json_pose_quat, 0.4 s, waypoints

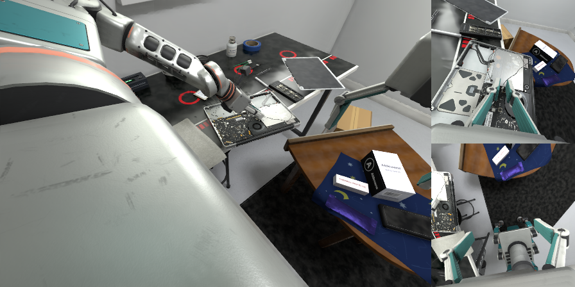R 493 47 254, 0 0 -100, 0 -100 0, 144. L 612 386 39, 69 -24 -69, -26 -96 7, 16. Camera 160 61 511, 38 50 -78, 80 -61 0
{"right": {"position": [0.493, 0.047, 0.254], "rotation": [0.000, -1.000, 0.000, 0.000], "gripper": 0.144}, "left": {"position": [0.612, 0.386, 0.039], "rotation": [0.085, 0.912, -0.109, 0.386], "gripper": 0.016}}

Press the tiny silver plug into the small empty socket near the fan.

{"left": {"position": [0.608, 0.382, 0.039], "rotation": [0.091, 0.912, -0.106, 0.385]}}
